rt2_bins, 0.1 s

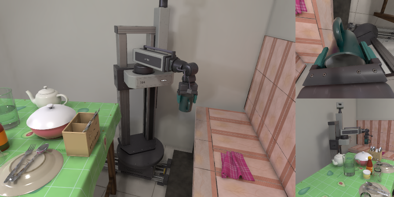R 438 129 304, -1 1 -100, -31 -95 -1, 80. Base. Camera 1224 -410 729, -85 32 -41, 35 94 3

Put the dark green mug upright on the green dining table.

0 132 107 128 127 128 113 92 128 128 128
